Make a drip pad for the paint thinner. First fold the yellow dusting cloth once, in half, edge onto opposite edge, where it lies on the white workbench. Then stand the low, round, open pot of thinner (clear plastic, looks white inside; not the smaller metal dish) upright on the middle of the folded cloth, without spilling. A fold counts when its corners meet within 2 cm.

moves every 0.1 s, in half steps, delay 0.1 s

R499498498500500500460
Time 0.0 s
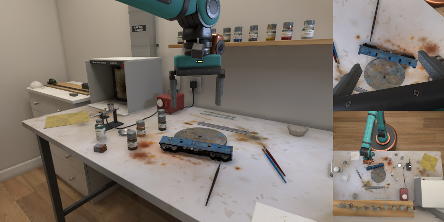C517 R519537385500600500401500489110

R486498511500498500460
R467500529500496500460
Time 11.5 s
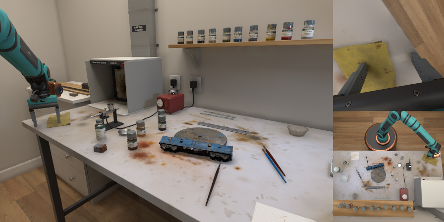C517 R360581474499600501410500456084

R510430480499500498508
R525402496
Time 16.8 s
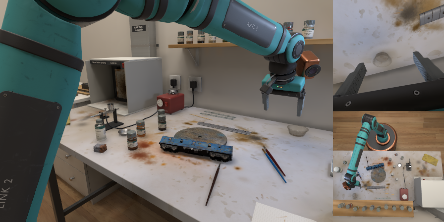C517 R601556421528591531428499569092

R564562510
R537536509
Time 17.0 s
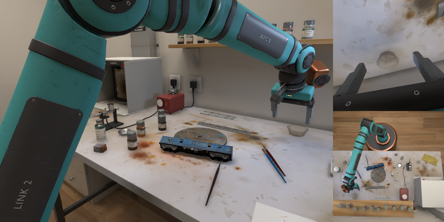C517 R610564422528591531428499569092

hold
hold
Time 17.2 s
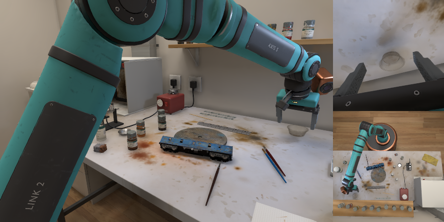C517 R614569424528591531428499569092

R498494497
hold
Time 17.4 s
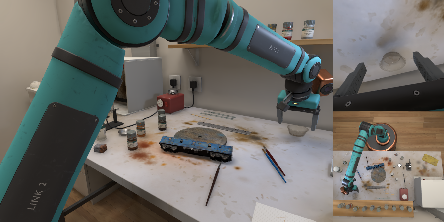C517 R615569424529591531428499569092

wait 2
R497496500
R496496498
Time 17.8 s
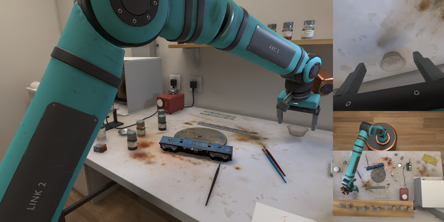C517 R615569424529591531428500569092

R496496498
hold
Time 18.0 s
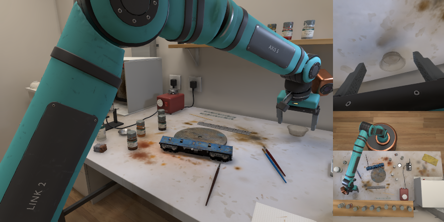C517 R614569424529591531428500569092

hold
R512508516
R529520533
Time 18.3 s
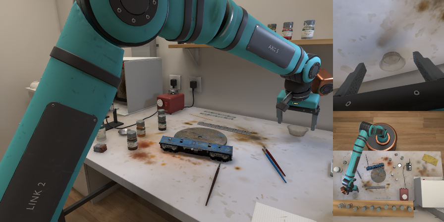C517 R614569424529591531428500569092

R540536547
R543542548499502498497
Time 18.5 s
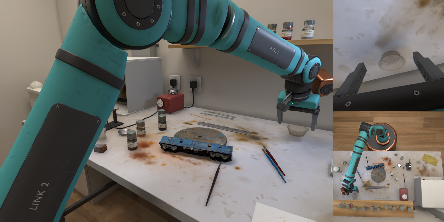C517 R616570426529591531428500569092

R537540540
R529534531502500499497
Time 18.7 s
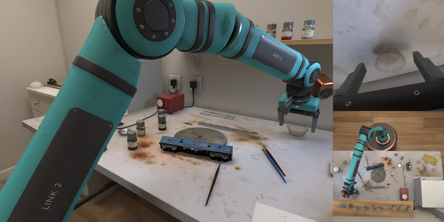C517 R620574430529591531428500569092

R515522516502500499500
R507506505502500499497
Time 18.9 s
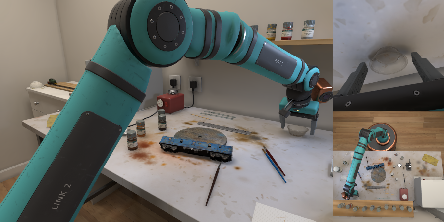C517 R624579434529591530428500570086

R500498500
R499496498500500500497
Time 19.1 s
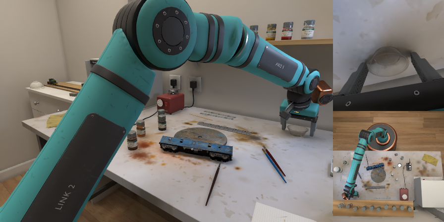C517 R625580435529591530428500570083

hold
R499496498500500500497
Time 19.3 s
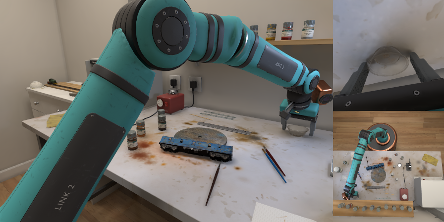C517 R625580435530591530428500570080

hold
R499496498502500499497
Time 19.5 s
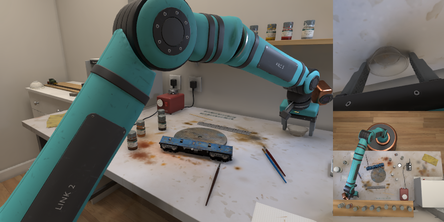C517 R625580435529591530428500570077

R499496498
R499496498500500500497
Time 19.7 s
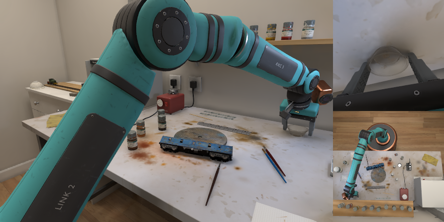C517 R625580435530591530428500570074

hold
R498496497500500500497
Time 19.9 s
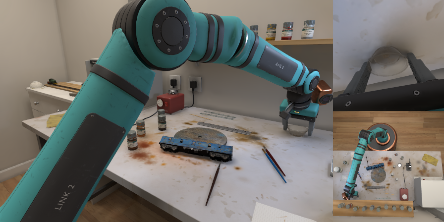C517 R625580435530590531428500570071

hold
R499496498500500500497
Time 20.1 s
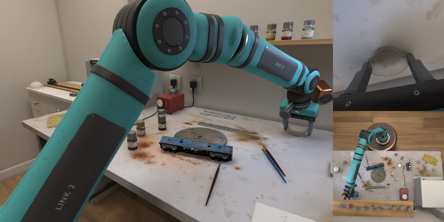C517 R625580436529591530428500570068

hold
R499498498500500500497
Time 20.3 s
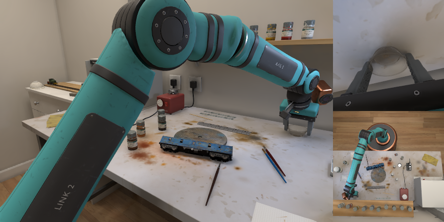C517 R625580435530591530428500570065

hold
hold
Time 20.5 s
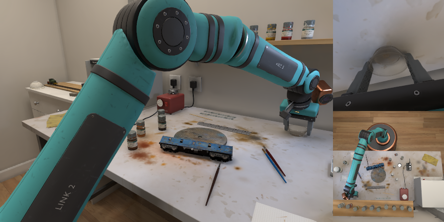C517 R625580436529591530428500570064

R499496498
hold
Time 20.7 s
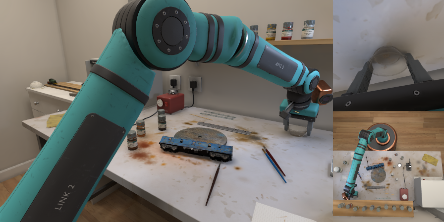C517 R625580435529591530428500570064

hold
R486476488
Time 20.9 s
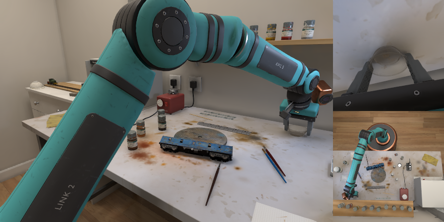C517 R625580435529591530428500570064

R470454475
R443440456
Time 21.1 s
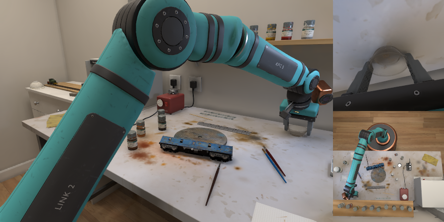C517 R624580435529591530428500570064

R421442442
R407440443
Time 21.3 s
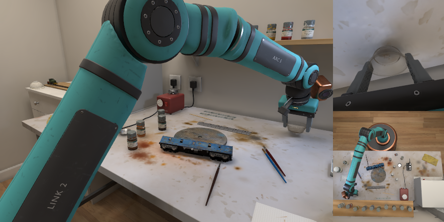C517 R620574432530591530428500570064

R404430453
R404418469500502500500
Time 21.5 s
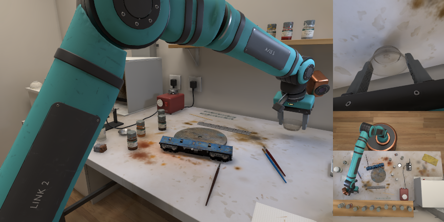C517 R612569426530590531428500570064

R407412479
R404412491
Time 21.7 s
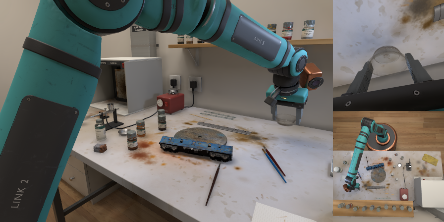C517 R603562423530590531429500570064

R400418500498502501500
R392432509
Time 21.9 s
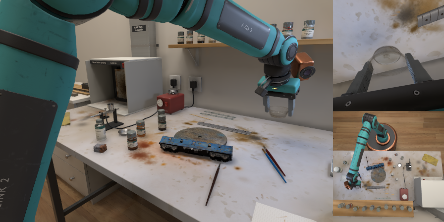C517 R594554422530590530429500570064

R384446518500504500500
R380466526
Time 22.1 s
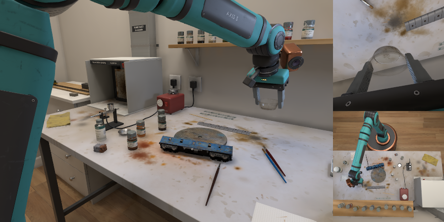C517 R585548423531590530430500571064

R378480533501502502500
R378490535500502503500
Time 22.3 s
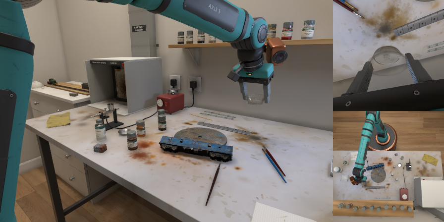C517 R574544425531590529431501572064

R377496538
R377496538500502500500
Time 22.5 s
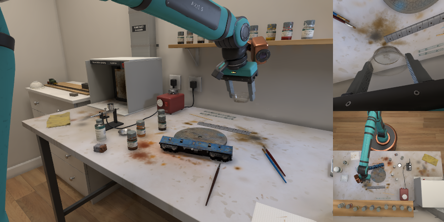C517 R563543429531590529431500572064

R377498538500502500500
R376498537
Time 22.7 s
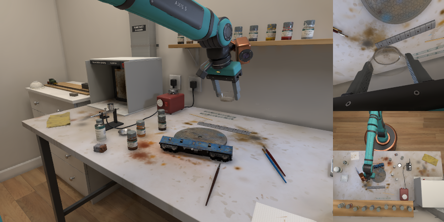C517 R551543432531591529432500573064

R377500538501502502500
R377498538501502502500
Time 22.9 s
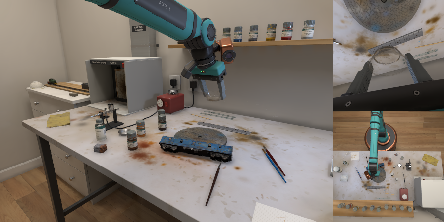C517 R540543436532590528432501573064

R377500538501502502500
R377498538500502500500
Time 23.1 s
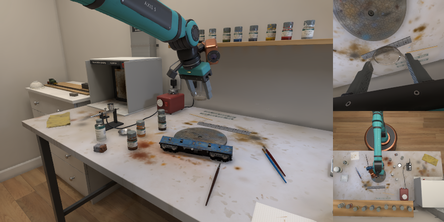C517 R529544440532590528433500574064

R377500538
R377498538501502502500
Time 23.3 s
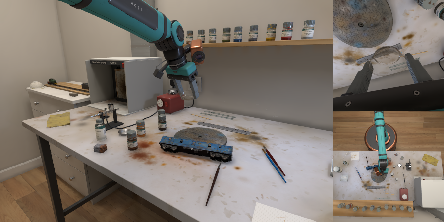C517 R518544444532590528433501575064

R377498538501502502500
R377498538501502502500
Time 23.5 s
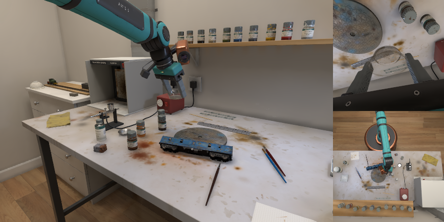C517 R506544447533590528434501575064

R379498540
R379498537501502502500
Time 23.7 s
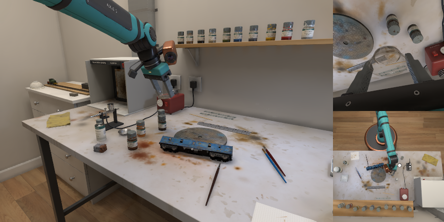C517 R495544451533590528434500576064

R377498538
R377498538500502500500
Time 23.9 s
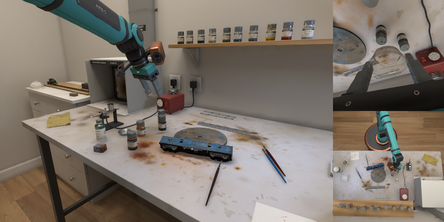C517 R484544455533590528435500576064

R377498538498502501500
R379500540500502503500
